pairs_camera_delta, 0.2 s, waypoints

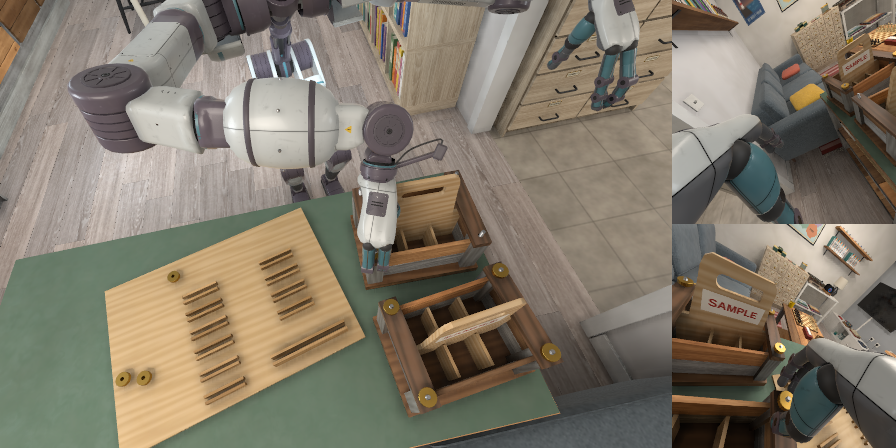R 89 51 672, 7 50 86, -25 85 -47, 41, tips 22 28 153, 34 90 154, 9 89 154. L 512 -304 684, 8 50 86, -34 -80 49, 119, tips 21 14 152, 30 -130 154, 6 -130 154. Camera 1523, -7 -50 -86

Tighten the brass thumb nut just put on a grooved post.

R: position x=-5 y=-1 z=+0 rotation rx=-0.9 ry=-6.2 rz=-10.8 grip=-1 thumb thumb_x=+0 thumb_y=+0 thumb_z=+0 index index_x=+0 index_y=-2 index_z=+0 middle middle_x=+0 middle_y=-1 middle_z=+0 | L: position x=+0 y=+0 z=+0
